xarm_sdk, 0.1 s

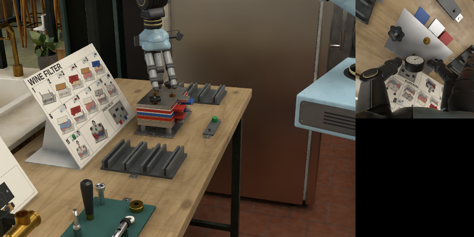R 779 -23 165, 0 -1 -100, -79 61 0, 65, tips 0 -45 175, 30 125 157, 0 43 178, -30 125 157. Camera -209 1205 684, 54 -74 -39, -81 -58 -2
arm.set_servo_cartesian([778.7, -23.0, 164.9, -179.7, -0.2, -127.8])
arm.set_gripper_position(360)
arm.move_thumb(0.0, -45.0, 175.4)
arm.move_index(30.3, 124.8, 157.0)
arm.move_middle(0.0, 42.9, 177.7)
arm.move_ring(-30.3, 124.6, 157.0)

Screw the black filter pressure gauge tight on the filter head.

arm.set_servo_cartesian([779.0, -21.9, 164.7, -179.8, -0.1, -128.2])
arm.set_gripper_position(359)
arm.move_thumb(0.0, -44.4, 175.4)
arm.move_index(30.3, 124.2, 157.9)
arm.move_middle(0.0, 43.1, 177.7)
arm.move_ring(-30.3, 125.4, 156.8)
